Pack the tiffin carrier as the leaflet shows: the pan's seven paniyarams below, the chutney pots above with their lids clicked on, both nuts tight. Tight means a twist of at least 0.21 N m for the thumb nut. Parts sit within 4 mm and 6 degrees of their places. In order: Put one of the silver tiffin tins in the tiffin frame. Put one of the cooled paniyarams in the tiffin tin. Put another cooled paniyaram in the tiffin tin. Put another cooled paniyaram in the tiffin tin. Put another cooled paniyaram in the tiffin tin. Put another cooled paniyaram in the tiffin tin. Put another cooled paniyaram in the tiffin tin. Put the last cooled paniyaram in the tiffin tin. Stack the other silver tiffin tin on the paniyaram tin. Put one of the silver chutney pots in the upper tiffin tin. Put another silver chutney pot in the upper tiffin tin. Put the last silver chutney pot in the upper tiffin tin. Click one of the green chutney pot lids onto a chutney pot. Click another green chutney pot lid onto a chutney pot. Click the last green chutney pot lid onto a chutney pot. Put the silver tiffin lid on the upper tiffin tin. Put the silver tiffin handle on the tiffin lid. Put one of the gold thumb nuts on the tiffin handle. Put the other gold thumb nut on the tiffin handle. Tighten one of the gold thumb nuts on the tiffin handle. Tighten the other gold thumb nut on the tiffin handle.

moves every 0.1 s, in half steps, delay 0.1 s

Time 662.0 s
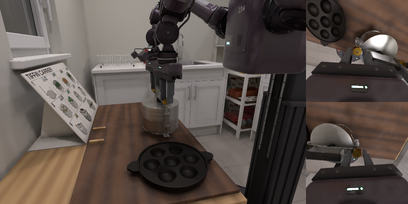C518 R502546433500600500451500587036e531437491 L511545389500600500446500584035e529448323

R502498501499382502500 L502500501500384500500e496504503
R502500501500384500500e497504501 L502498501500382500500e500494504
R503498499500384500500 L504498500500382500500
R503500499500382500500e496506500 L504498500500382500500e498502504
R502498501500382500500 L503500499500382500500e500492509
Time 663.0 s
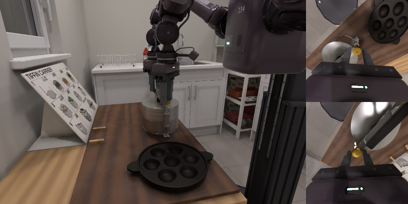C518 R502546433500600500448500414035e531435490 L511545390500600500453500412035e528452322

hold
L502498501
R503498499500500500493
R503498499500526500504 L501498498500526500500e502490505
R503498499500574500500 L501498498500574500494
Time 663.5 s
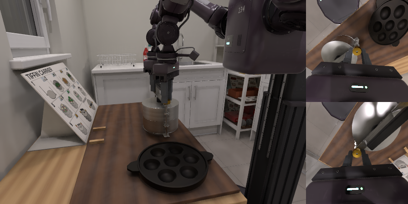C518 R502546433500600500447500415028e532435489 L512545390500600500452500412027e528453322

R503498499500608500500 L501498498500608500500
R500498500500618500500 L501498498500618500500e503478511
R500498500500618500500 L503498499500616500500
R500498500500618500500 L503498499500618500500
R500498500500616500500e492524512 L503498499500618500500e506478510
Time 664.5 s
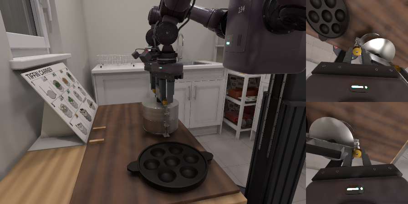C518 R502546433500600500456500590028e527448497 L511545390500600500452500588027e531442326

R500498500500618500500e494520508 L503498499500618500500e509476514
R500498500500618500500e499504502 L504498497502618501500
R500498500500618500500e499498497 L504498497502618501500
R500498500502618501500 L504498497500618500500
R499498502502618501500e499496497 L502498496498618499500
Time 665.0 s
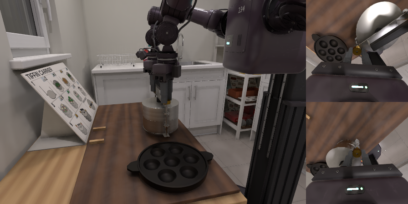C518 R502546432500600500562500578028e526451498 L511545390500600500558500581027e533435330

R499498502500618500500 L502498496500616500500e503492508
R501498503502618501500e499498497 L502498496500616500500
R501496503502618501500e500494496 L501496498500618500500e498504499
R501496503500618500500 L501496498499618502500
R502496501501618498500e500496496 L501496498499616502500e498504499
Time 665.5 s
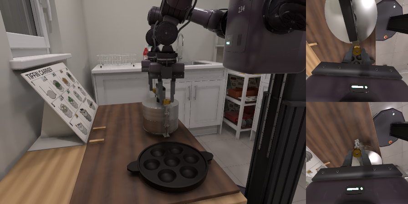C518 R502546432500600500598500478028e526451498 L511546390501600500599500483027e535433332

R502496501501618498500e499492493 L503496499499616502500
R502496501500616500500 L503496499500618500500e504490509
R502496501500590500500 L503496499500592500500
R502496501500544500500 L503496499500544500500
hold
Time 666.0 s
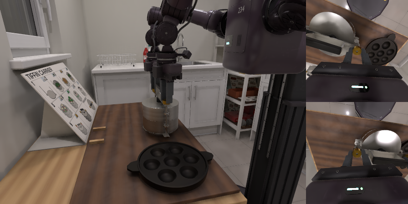C518 R502546432500600500538500408028e526453499 L511546390500600500543500410026e535431333

hold
R502496501500500500514 L503496499500500500515
R502496501500500500508 L503496499500500500509
hold
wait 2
L503498499
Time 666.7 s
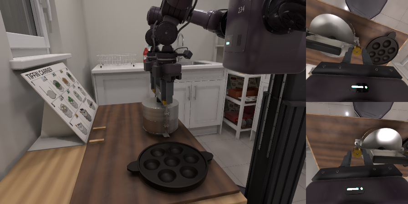C518 R502546433500600500536500407036e526453499 L511545390500600500541500409036e536431333

R503500499500490500500 L503500499500492500500
R503500499500450500500 L503500499500450500500
R503500499500406500500e503480490 L502500501500406500500
R503498499500386500500 L502498501500386500500
R502498501499382502500 L503498499500382500500
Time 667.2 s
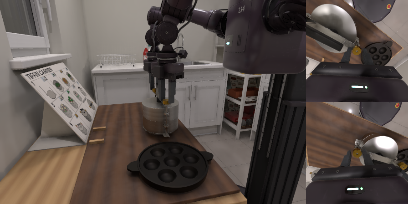C518 R502546433500600500568500426036e526451498 L511545390500600500572500430035e534433331

R503498499499382502500e504478488 L503500499500382500500e489522490
R503498499500382500500 L502500501500384500500
R502498501502382501500e504476484 L502498501499384502500
R502498501499384502500 L501498498499382502500
R503498499500384500500e507476486 L502498501500382500500
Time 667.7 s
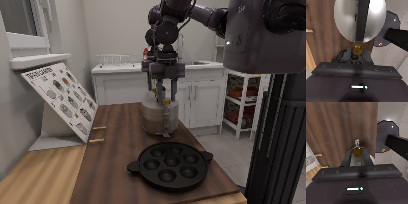C518 R502546433500600500596500529036e528445495 L511545389500600500594500534035e532440327

R503500499500382500500 L502500501500382500500
R503498499499382502500e507474481 L503500499500382500500e492520494
R502498501499382502500 L503498499500384500500
R502498501500384500500 L504498502500384500500
R502498501500384500500e502494492 L502500501500382500500e493520496
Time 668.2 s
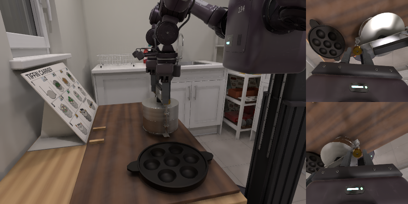C518 R502546433500600500515500599036e530438492 L511545389500600500510500599035e530446324

R502498501499382502500 L501500498500382500500
R502498501499382502500e498504499 L502498501500384500500
R503498499500384500500 L504498500498384499500e495506504
R503500499500384500500e496506500 L502498501498382499500e499494506
R503498499499382502500 L502498501500382500500
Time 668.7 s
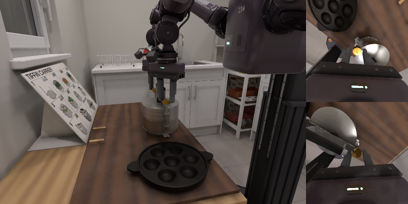C518 R502546433500600500418500557036e531436490 L511545389500600500415500553035e529450322

R502500501500382500500e496504500 L502500501500382500500e496508498
R502498501500382500500e495508502 L503500499500382500500e500492504
R502500501500382500500e497506501 L503498499500384500500
R502498501500382500500 L504498502500384500500
R503498499500392500486 L502498501500390500486e494516499
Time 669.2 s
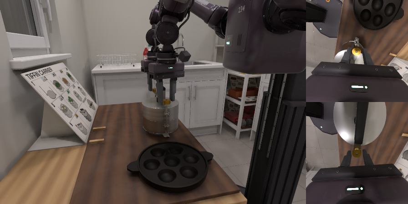C518 R502546433500600500413500451036e531437491 L511545389500600500416500446035e529450322

R503498499500434500500 L501498498500432500500
R503500499500476500500 L503500499500476500500
hold
hold
hold
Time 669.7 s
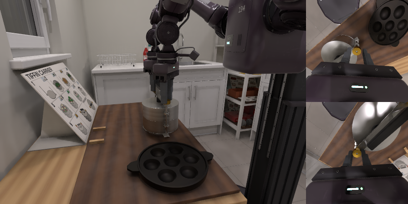C518 R502546433500600500450500414027e532434488 L512545389500600500454500411035e528452322

R502500501500502500494
hold
hold
hold
R503500499499508502500 L501498498500508500500
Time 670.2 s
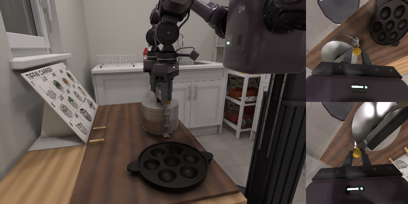C518 R502546433500600500449500414027e532434488 L512545390500600500454500411027e528452322

R503500499500548500500 L501498498500548500493
R502500501500590500500 L501498498500592500504
R502500501500610500500 L501498498500612500500e503480511
R502500501500614500500 L501498498500614500500
R502500501500614500500 L503498499500614500500
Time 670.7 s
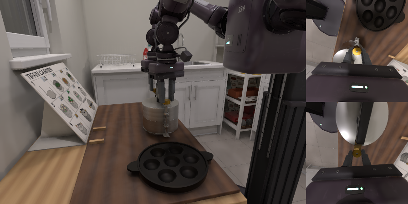C518 R502546433500600500411500455027e530438492 L511545389500600500413500450027e528450322

R502500501500614500500 L503498499500616500500e505478512
R502498501500614500500e492522507 L503498499500616500500
R502498501500614500500 L503498499500614500500
R502498501500614500500 L503498499500614500500
R502498501501614498500 L503498499500614500500e507478513
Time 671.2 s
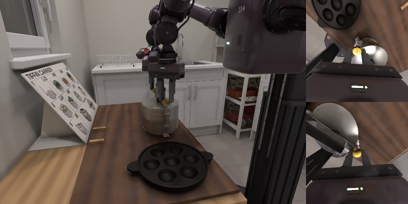C518 R502546433500600500419500558027e528445496 L511545389501600500416501554027e530444325

R502498501500614500500e493520505 L503498499502614501500
R500498500500614500500 L503498499502614501500
R500498500500614500500 L503498499499614502500
R502498501500614500500e495518506 L504498497500614500500e510476516
R502498501500614500500e501498498 L504498497500614500500
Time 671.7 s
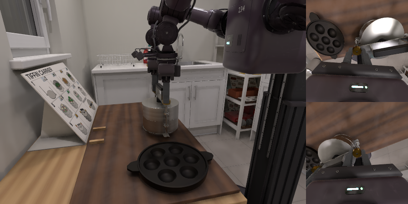C518 R502546433500600500524500597027e526451498 L511545390500600500519500598027e532439328

R502498501500616500500e499498497 L504498497500614500500
R502498501500616500500e500498500 L504498497500614500500
R502498501500614500500e500496496 L504498497500614500500
R502498501500614500500 L504498497500616500500e501500503
R502498501500614500500e497502496 L504498497500616500500e496506498
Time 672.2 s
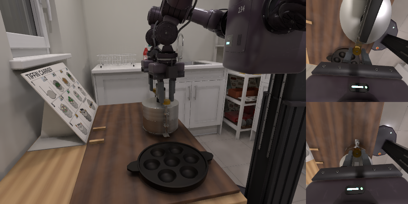C518 R502546433500600499597500524027e526451498 L511545390500600500596500529027e535432332

R502498501501616498500e498496495 L501498498500614500500e495506497
R500498500501608498500 L503498499500606500500
R500498500500568500500 L504498502500568500500
hold
L504498500500506500500
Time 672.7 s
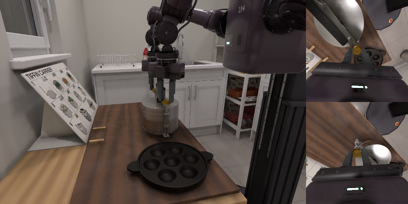C518 R502546433500600500583500444028e526453499 L511545389500600500586500449028e535432332

L504498500
hold
R500498500500508500500 L504498500500506500500
R500498500500534500500e502486492 L504498500500534500500e494512495
R500498500502564501500e502484492 L504498500500562500500
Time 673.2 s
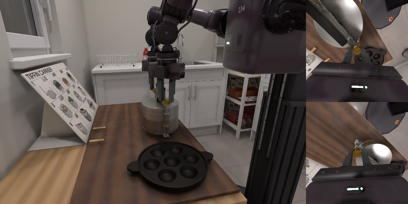C518 R502546433501600500580499439028e526453499 L511545389499600500583500444028e535432332

R500498500501576503500 L504498500501574498500
R500498500499572502500 L504498500498572499500
R502498501500546500500 L504498500498548499500
hold
hold
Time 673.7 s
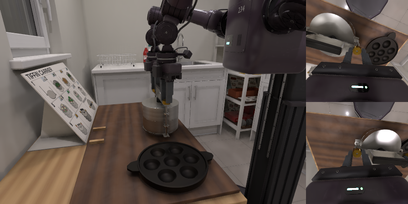C518 R502546433500600500538500407028e526453499 L511545390500600500542500409028e536431333

R500498500500502500500
R500498500500502500515 L503498499500502500515
R500498500500502500514 L503498499500502500514
hold
hold
hold
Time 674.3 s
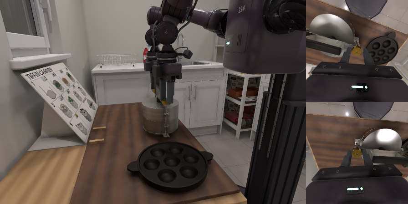C518 R502546433500600500537500407041e526453499 L511545389500600500542500409042e536431333

L503500499
R504496500 L503496499
R503480499e505484498 L503480499
R502462501e513464496 L503462499500498500500
R501446507500494500500e522452500 L505446491500494500500
R499438520500488500500e528458512 L506438480500488500500
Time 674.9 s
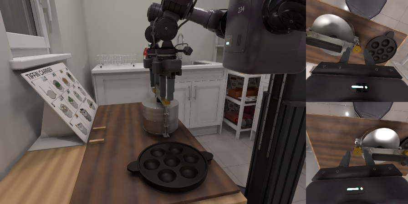C518 R502543433500600500536500407042e527449499 L511542389500600500542500409041e538429332

R493444544500474500500e537458524 L510444455500476500500
R488454566500462500500e548458534 L513454435500464500500e544500433
R485458573500458500500e548470538 L515460427500458500500e541520420
R486462570500460500500e541484535 L514464429500460500500e534536421
R490472554502470501500 L512472443498468499500e521534441
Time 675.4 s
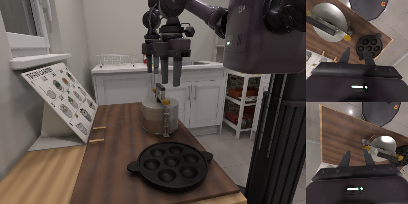C518 R499528446500600499560499420042e539438507 L514527376500600500564500423041e550427316

R495482536502480501500 L508482463498478499500e513520466
R497492519500490500500 L505492482
hold
R502498501
L502498501
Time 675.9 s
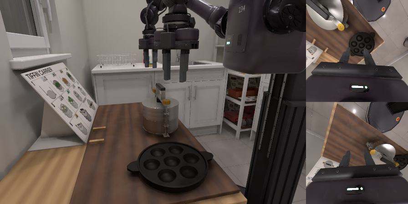C518 R497523455500600499572499431042e544436511 L515523367500600500576500435041e555432306

hold
hold
hold
R503498499 L502502501
hold
